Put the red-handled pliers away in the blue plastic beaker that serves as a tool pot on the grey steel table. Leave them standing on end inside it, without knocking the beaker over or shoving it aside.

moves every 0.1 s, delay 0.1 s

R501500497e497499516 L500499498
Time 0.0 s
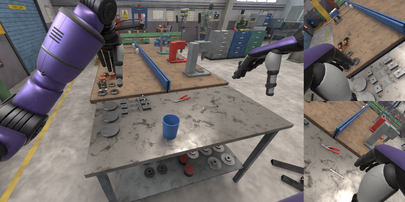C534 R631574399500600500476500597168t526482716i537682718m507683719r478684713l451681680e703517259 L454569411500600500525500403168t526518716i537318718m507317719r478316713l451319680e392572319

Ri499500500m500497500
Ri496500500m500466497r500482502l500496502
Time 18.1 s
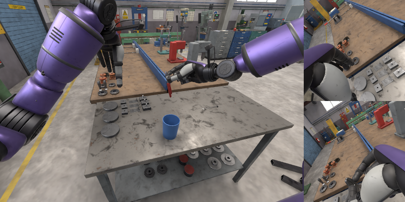C534 R521579426411543517520502598004t529560695i531602697m511579609r482575598l461573589e650477313 L454569411500600499525499403168t526519716i537318718m507317719r478316713l451319680e392573319

R494500443503495510500e534536505
R499504444503493512500e550554506
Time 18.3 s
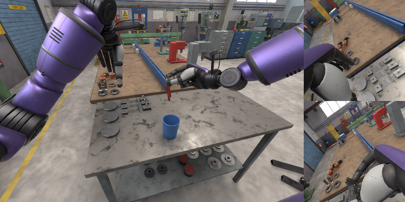C534 R520578414409537520521501598003t529561696i531602697m511579609r482575598l461573589e651475310 L454569411500600500525500403168t526519716i537318718m507317719r478316713l451319680e392572319

R506503446502490514500t503521491i503482492e554561503
R512504448502487515500e549558500
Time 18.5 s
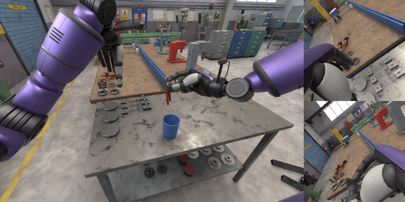C534 R521578403406529518519499598003t530560696i531601697m511579609r482575598l461573589e659481308 L454569411500600500525500403168t526519716i537318718m507317719r478316713l451319680e391573319

R515505455502487514500e539550499
R517508463500487513500e532545499
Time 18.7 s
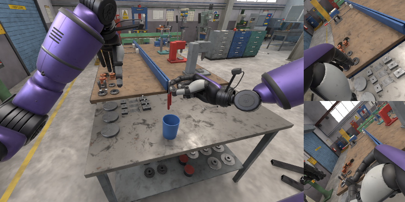C534 R523578392402518512512499599003t529560696i531601697m511579609r482575598l461573589e669490306 L454569411500600500525500403168t526519716i537318718m507317719r478316713l451319680e391573319

R517508470499488511500e532548496
R517506476500489509500e531548494
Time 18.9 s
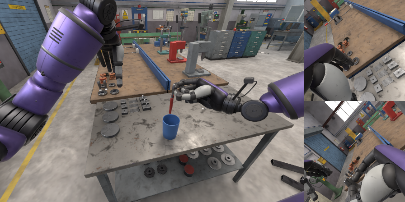C534 R528579383400508503503500600003t529561696i531601698m511579609r482575598l461573589e681503302 L454569411500600500525500403168t526519716i537318718m507317719r478316713l451319680e391573319

R513504483500492505500e518534498
hold
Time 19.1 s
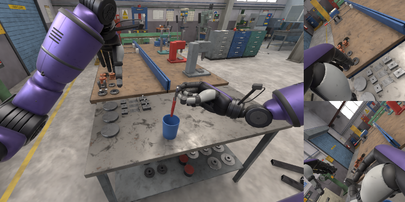C534 R530580380400503499499500600003t529561696i531601698m511579609r482575598l461573589e684508300 L454569411500600500525500403168t526519716i537318718m507317719r478316713l451319680e391573319

hold
R500500499
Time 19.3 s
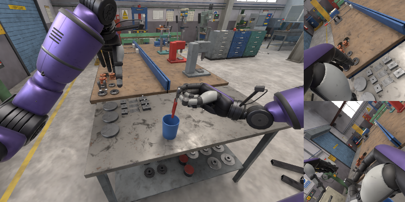C534 R530581379400503497497500600003t529561696i531601698m511579609r482575598l461573589e687511298 L454569411500600500525500403168t526519716i537318718m507317719r478316713l451319680e391573319

hold
hold
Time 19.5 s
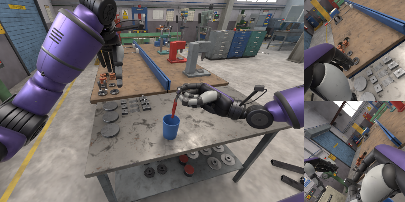C534 R530581379400503496496500600003t529561696i531601698m511579609r482575598l461573589e687511298 L454569411500600500525500403168t526519716i537318718m507317719r478316713l451319680e391573319

R502498498
R502498498
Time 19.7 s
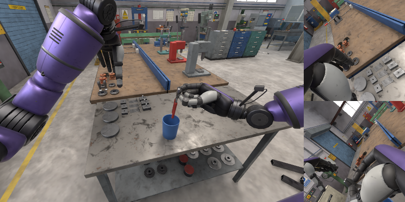C534 R530581379400503496496500600003t529561696i531601698m511579609r482575598l461573589e687511298 L454569411500600500525500403168t526519716i537318718m507317719r478316713l451319680e391573319

hold
hold
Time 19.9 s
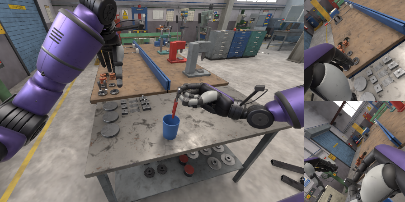C534 R531581379400503496496500600003t529561696i531601698m511579609r482575598l461573589e687511298 L454569411500600500525500403168t526519716i537318718m507317719r478316713l451319680e391573319

Rt504521490i503483492
hold
R502502498500500501500
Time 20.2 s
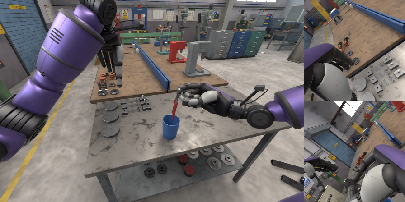C534 R531581379400503496496500600003t529561696i531601698m511579609r482575598l461573589e687511298 L454569411500600500525500403168t526519716i537318718m507317719r478316713l451319680e391573319

R502514498497500504500
R503526498495499505500e491524529
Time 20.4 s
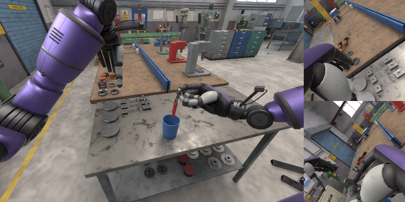C534 R531582379400502496496500600003t529561696i531601698m511579609r482575598l461573589e688512298 L454569411500600500525500403168t526519716i537318718m507317719r478316713l451319680e391573319

R504534500495500504500e483518536
R504536500497500502500e475510541
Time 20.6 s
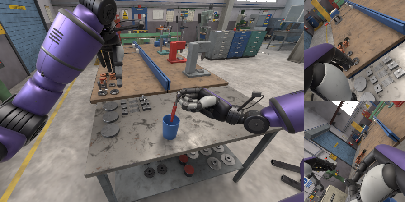C534 R531588379400498495495504600003t529561696i531601698m511579609r482575598l461573589e687517302 L454569411500600500525500403168t526519716i537318718m507317719r478316713l451319680e391573319

R502538499e475512541
R502539499e477517537
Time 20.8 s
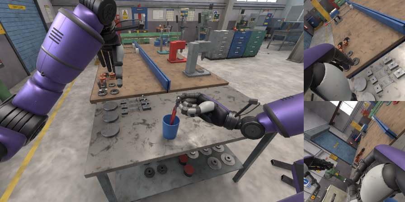C534 R531598379400496495495505600003t529561696i531601698m511579609r482575598l461573589e683521312 L454569411500600500525500403168t526519716i537318718m507317719r478316713l451319680e391573319

R502536499e480519532
R502532498e484517526
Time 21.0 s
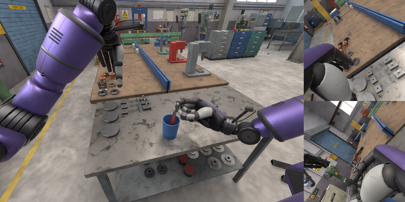C534 R531604379400495495494505600003t529561696i531601698m511579609r482575598l461573589e681524314 L454569411500600500525500403168t526519716i537318718m507317719r478316713l451319680e391573319

R501522498e484513522
R501515498e487506517
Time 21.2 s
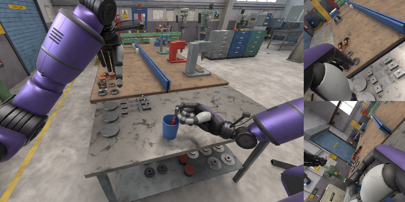C534 R532611379400495495494505600003t529561696i531601698m511579609r482575598l461573589e680528318 L454569411500600500525500403168t526519716i537318718m507317719r478316713l451319680e391573319

R501509499e489503513
R501505498t505521490e489500512
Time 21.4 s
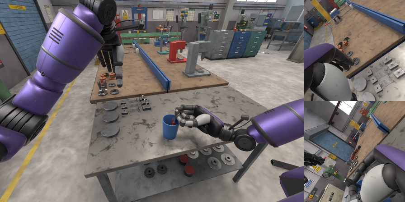C534 R532615379400495495495505600003t529561696i531601698m511579609r482575598l461573589e678531321 L454569411500600500525500403168t526519716i537318718m507317719r478316713l451319680e391573319

R501502498
hold
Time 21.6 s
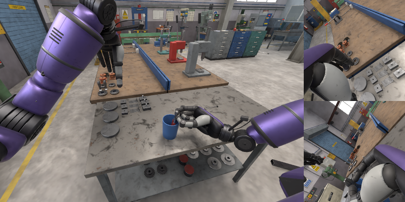C534 R532616379400496495495506600003t529561696i531601698m511579609r482575598l461573589e678531321 L454569411500600500525500403168t526519716i537318718m507317719r478316713l451319680e391573319

hold
hold
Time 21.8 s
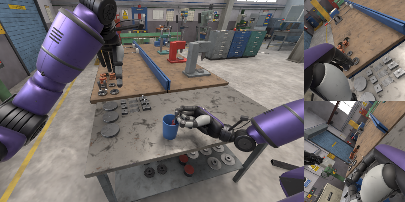C534 R532616379400496495495506600003t529561696i531601698m511579609r482575598l461573589e678531321 L454569411500600500525500403168t526519716i537318718m507317719r478316713l451319680e391573319

hold
hold
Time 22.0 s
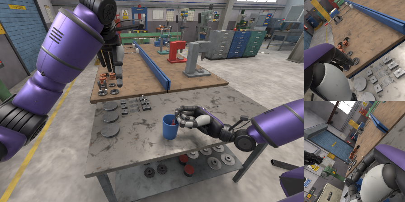C534 R532616379400497495495506600003t529561696i531601698m511579609r482575598l461573589e678530321 L454569411500600500525500403168t526519716i537318718m507317719r478316713l451319680e391573319

R500499499
hold
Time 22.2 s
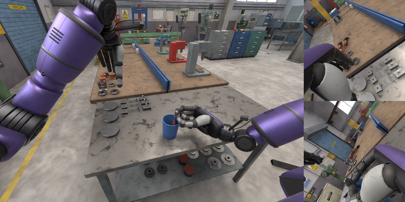C534 R532616379400497495495506600003t529561696i531601698m511579609r482575598l461573589e678530321 L454569411500600500525500403168t526519716i537318718m507317719r478316713l451319680e391573319

hold
hold
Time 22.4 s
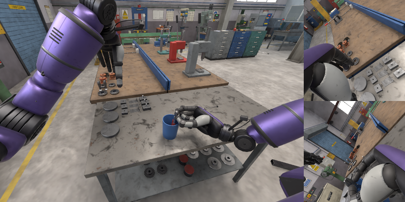C534 R532616379400497495495506600003t529561696i531601698m511579609r482575598l461573589e678530321 L454569411500600500525500403168t526519716i537318718m507317719r478316713l451319680e391573319

Rt502511495i501491496
Rt499500500i500499500l500500501
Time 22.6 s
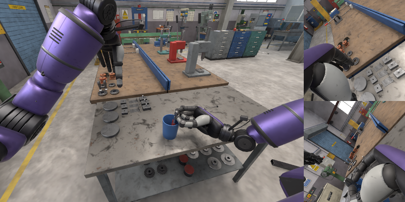C534 R532616379400497495495506600003t529560696i531601698m511579609r482575598l461573589e678530321 L454569411500600500525500403168t526519716i537318718m507317719r478316713l451319680e391573319

Rt500498500i500502500l500500501
Rt500497500i499503500l501500500
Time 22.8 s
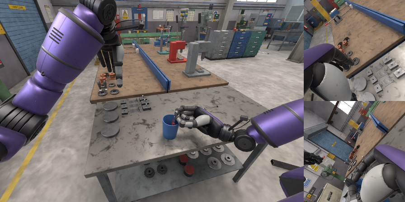C534 R532616379400497495495506600005t529559697i531602698m511579609r482575598l461573590e678530321 L454569411500600500525500403168t526519716i537318718m507317719r478316713l451319680e391573319

Rt501496500i500504500l501500500
Rt500492501i499508500m500499505r500499503l501499503
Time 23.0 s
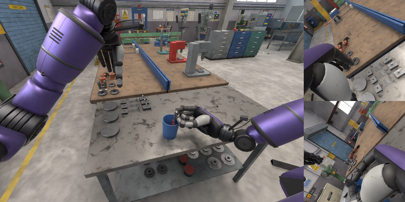C534 R532616379400497495495506600008t529557696i530604698m511579609r482575598l461573589e678530321 L454569411500600500525500403168t526519716i537318718m507317719r478316713l451319680e391573319

Rt500487499i498513500m500499510r501497507l502495505
Rt500487499m500499510r500498506l501498505
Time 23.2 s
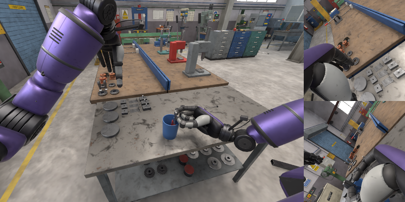C534 R532616379400497495495506600017t529551697i530611698m511578614r482573601l461571592e678530321 L454569411500600500525500403168t526519716i537318718m507317719r478316713l451319680e391573319

Rt500495499m499500511r500498511l502498508
Rm499499509l501499507
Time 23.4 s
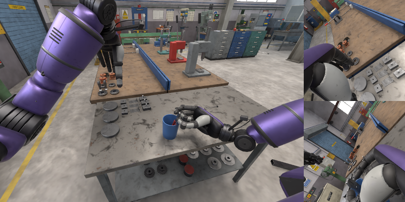C534 R532616379400497495495506600026t529544696i529616698m511578619r482572604l462570595e678530321 L454569411500600500525500403168t526519716i537318718m507317719r478316713l451319680e391573319

R503498499t500503500m500499508r500499508l501500505
R507495499m500499505l501500503
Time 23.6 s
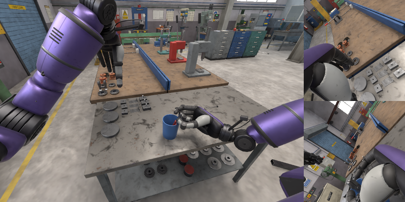C534 R532616379400497495495506600025t529545696i529617698m511577626r482571612l462569600e678530321 L454569411500600500525500403168t526519716i537318718m507317719r478316713l451319680e391573319

R514491500r500499503l501500503
R520488500
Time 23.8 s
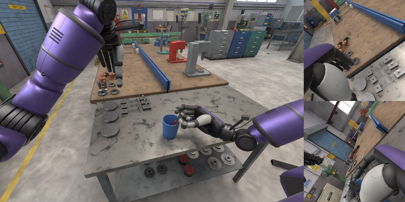C534 R533615379400497495495506600024t529546696i529617698m511576629r482571614l462569602e679530320 L454569411500600500525500403168t526519716i537318718m507317719r478316713l451319680e391573319

R525484501m500500501
R526482501l500500501
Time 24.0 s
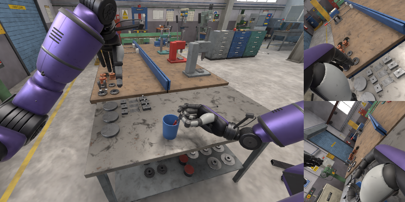C534 R538612379400497496496506600024t529547696i529617698m511576629r482570615l463569603e682528315 L454569411500600500525500403168t526519716i537318718m507317719r478316713l451319680e391573319

R526481501e495479496
R528478501e479461509
